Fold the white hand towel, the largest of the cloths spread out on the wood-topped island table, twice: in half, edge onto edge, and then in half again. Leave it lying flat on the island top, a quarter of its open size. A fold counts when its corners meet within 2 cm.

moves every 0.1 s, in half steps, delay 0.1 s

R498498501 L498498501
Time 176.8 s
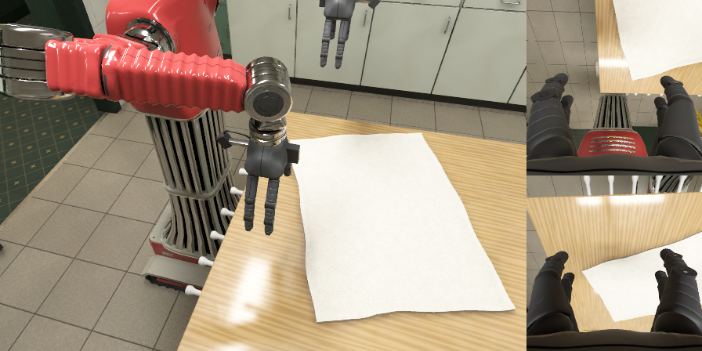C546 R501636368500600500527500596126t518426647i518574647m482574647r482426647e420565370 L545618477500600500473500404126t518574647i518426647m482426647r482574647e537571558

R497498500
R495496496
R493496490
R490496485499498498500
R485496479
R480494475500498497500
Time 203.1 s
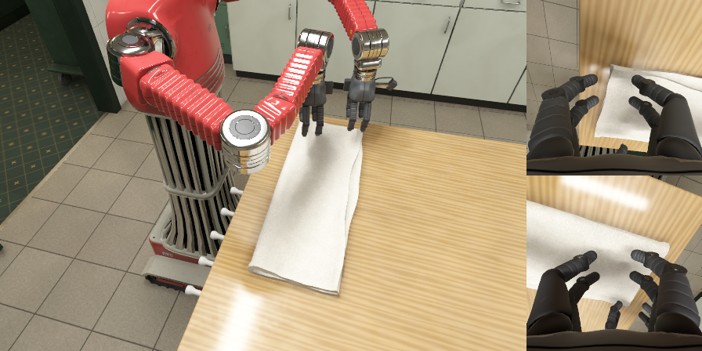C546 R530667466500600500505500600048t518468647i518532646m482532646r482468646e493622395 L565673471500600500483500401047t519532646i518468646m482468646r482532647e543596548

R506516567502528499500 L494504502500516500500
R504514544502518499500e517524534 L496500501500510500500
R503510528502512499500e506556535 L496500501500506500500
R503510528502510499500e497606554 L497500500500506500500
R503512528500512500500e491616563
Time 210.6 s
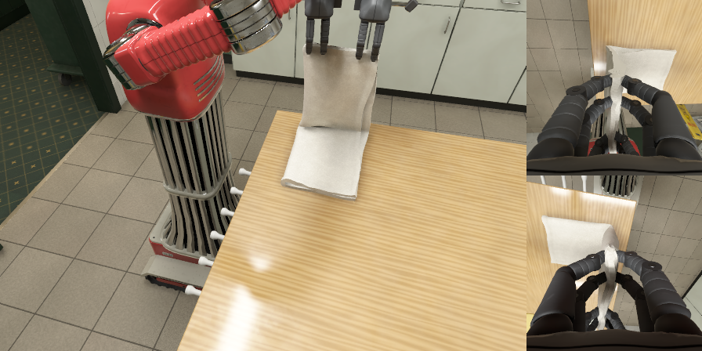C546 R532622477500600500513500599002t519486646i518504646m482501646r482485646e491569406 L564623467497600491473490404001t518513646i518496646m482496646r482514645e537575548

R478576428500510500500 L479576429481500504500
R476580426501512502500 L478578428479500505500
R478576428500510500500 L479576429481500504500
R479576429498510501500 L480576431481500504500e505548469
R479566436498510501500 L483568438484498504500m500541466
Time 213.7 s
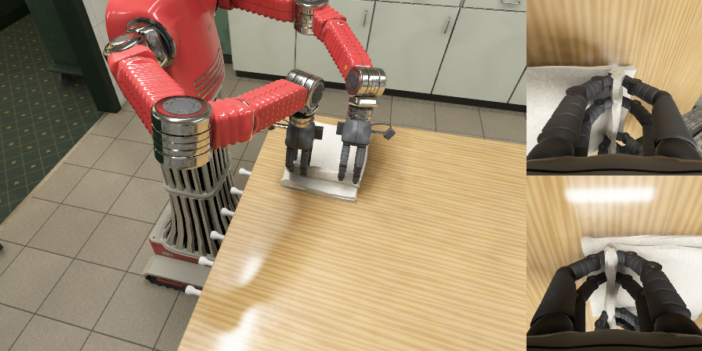C546 R521675428500600500526500596002t518486646i518505646m482502646r482485646e466598371 L552675418489590457477456413002t518514646i518496646m482496645r482514646e533611520

Rt500491501i500518500m500521500r500492500 Lt500509501i500482501m500482501r500508501
Rt500490502i500518501m500520501r500490502 Lt500510501i500481501m500482501r500510501
Rt500495501i500510501m500510501r500494501 Lt500505501i500490501m500490501r500506501
Rt500499500i500502500m500502500r500499500 Lt500501500i500498500m500498500r500502500
Rt500501500i500498500m500498500 Lt500499500
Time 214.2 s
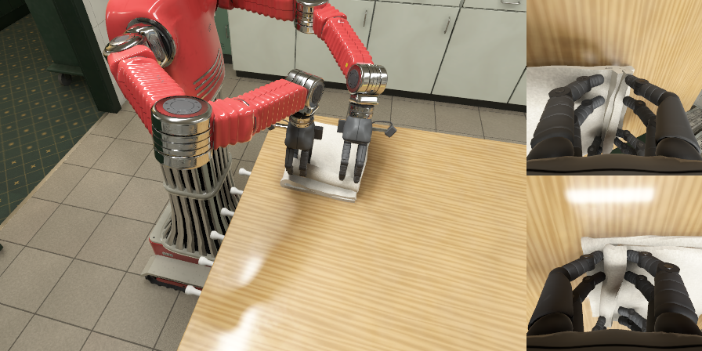C546 R521675428500600500526500596032t518477647i518524646m482524646r482477647e466598371 L553674418489590457477456413031t518523647i518476646m482476646r482523647e533611521

R500494500r500501500 Li500502500m500502500r500499500
hold
L497498500
hold
hold
hold
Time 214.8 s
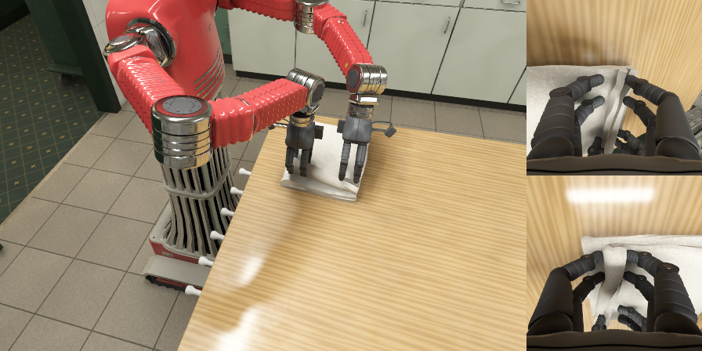C546 R521675428500600500527500596028t518478647i518522646m482522646r482478647e466597371 L553674418489590457477456413028t518522647i518478646m482478646r482522647e533611521

hold
Ri500501500m500501500r500499500 Lr500501500
Rt500498500i500502500m500502500r500498500 Lt500502500i500498500m500498500r500502500
Rt500499500i500501500m500501500r500499500 Lt500501500i500499500m500499500r500501500
R497498492t500496500i500503500m500503500r500497500 L496494491t500504500i500496500m500496500r500504500
R494496477t500494500i500506500m500506500r500494500 L491490477t500506500i500493500m500494500r500506500
R488492467t500492500i500508500m500509500r500492500 L488484467t500508500i500492500m500492500r500508500
R486484463i500507500m500507500r500493500 L487480465
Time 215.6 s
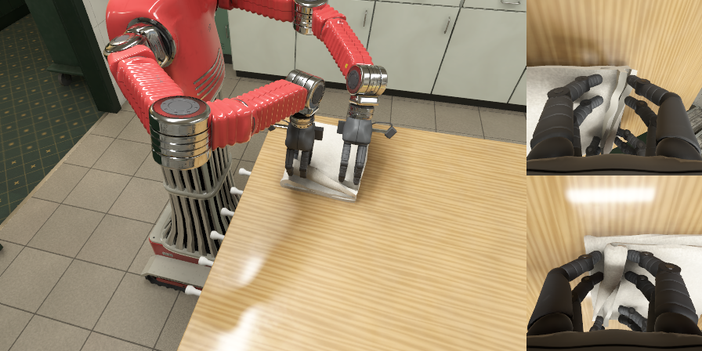C546 R521675425500600500526500596038t518473647i518527646m482527646r482473647e462598369 L552673415488590457477456413039t518528647i518473647m482473647r482527647e530611516

R490464473 L490462473
R495438486e478472494 L495438486
R494422485 L499420516
R489418468 L501416549
R483426448t500496500i500504500m500504500r500496500 L503430576t500504500i500496500m500496500r500504500
